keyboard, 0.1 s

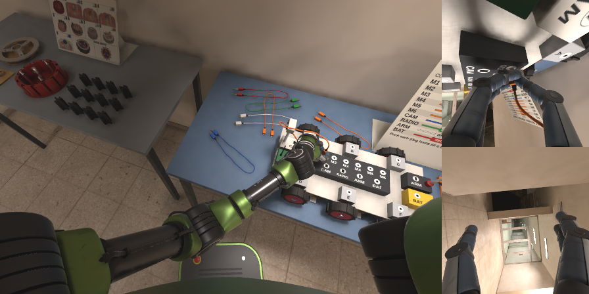R 907 376 32, 100 -4 7, -4 -100 0, 126, tips 0 -75 146, 12 74 147, -12 74 147. L 383 709 392, 71 67 22, -11 -21 97, 0, tips 0 7 144, 12 1 142, -12 -15 148. Base. Head -1 60. Camera 1648, 0 87 50, 100 0 0

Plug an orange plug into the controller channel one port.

L> thumb 0 -2 -3 index 0 1 -2 middle 0 2 -2
